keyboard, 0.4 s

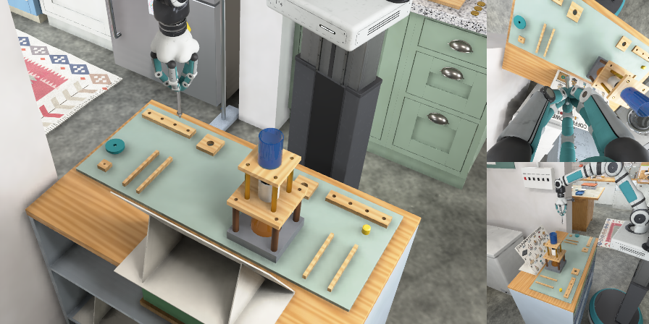R -138 908 1155, 1 100 2, 51 1 -86, 3, tips 0 -10 147, 9 -3 148, 5 8 148, -6 7 146, -9 -3 146. Base. Camera 1333, 1 71 70, 100 -2 0

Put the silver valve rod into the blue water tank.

> d41 r32 s19 x3
